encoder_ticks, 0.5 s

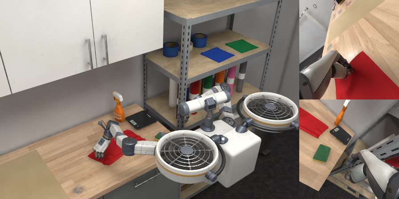R joints 112 40 -73 140 88 -102 96, 317 -71 1061, 0 0 -100, 100 5 0, 22, tips 15 28 124, 24 66 125, 6 66 126, -10 40 66, -22 39 59. L joints 104 60 -114 76 66 -96 115, 463 470 925, 1 0 -100, 17 -99 1, 0, tips 14 -43 124, 18 -50 125, 5 -45 124, -10 -40 61, -21 -40 56. Torso joints 530. Camera -921 1076 2326, 68 -48 -55, -58 -81 0
3324,2503,1215,3640,3047,892,3135,22,15,28,124,24,66,125,6,66,126,-10,40,66,-22,39,59,3233,2726,752,2911,2803,959,3358,0,14,-43,124,18,-50,125,5,-45,124,-10,-40,61,-21,-40,56,530

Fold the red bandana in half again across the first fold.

3324,2502,1215,3639,3046,892,3135,22,15,28,124,24,65,125,6,66,125,-10,40,66,-21,39,59,3228,2726,750,2909,2804,962,3359,0,19,-71,110,19,-36,119,5,-34,117,-10,-41,57,-21,-41,52,529
